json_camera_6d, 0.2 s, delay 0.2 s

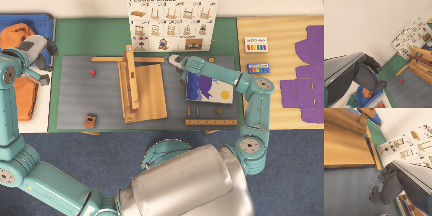R 66 -213 1175, 0 18 98, -71 -70 12, 15, tips 17 26 106, 17 69 108, 6 44 74. L -339 -147 680, -1 18 98, -5 98 -18, 33, tips 15 -23 125, 24 -70 125, 7 -71 126. Base. Camera 1154, 0 -18 -98
{"right": {"position": [0.066, -0.213, 1.175], "rotation": [-0.707, 0.696, -0.126, -0.707, -0.696, 0.125], "gripper": 0.015, "thumb": [0.017, 0.026, 0.106], "index": [0.017, 0.069, 0.108], "middle": [0.006, 0.044, 0.074]}, "left": {"position": [-0.339, -0.147, 0.680], "rotation": [0.999, 0.049, -0.002, -0.048, 0.983, -0.176], "gripper": 0.033, "thumb": [0.015, -0.023, 0.125], "index": [0.024, -0.070, 0.125], "middle": [0.007, -0.071, 0.126]}, "base": [0.000, 0.000, 0.000]}

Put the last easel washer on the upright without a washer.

{"right": {"position": [0.066, -0.210, 1.202], "rotation": [-0.706, 0.697, -0.126, -0.708, -0.695, 0.124], "gripper": 0.016, "thumb": [0.017, 0.026, 0.106], "index": [0.017, 0.068, 0.108], "middle": [0.006, 0.044, 0.074]}, "left": {"position": [-0.339, -0.147, 0.681], "rotation": [0.999, 0.049, -0.001, -0.048, 0.983, -0.176], "gripper": 0.033, "thumb": [0.016, -0.023, 0.125], "index": [0.024, -0.071, 0.125], "middle": [0.007, -0.071, 0.126]}, "base": [0.000, 0.000, 0.000]}
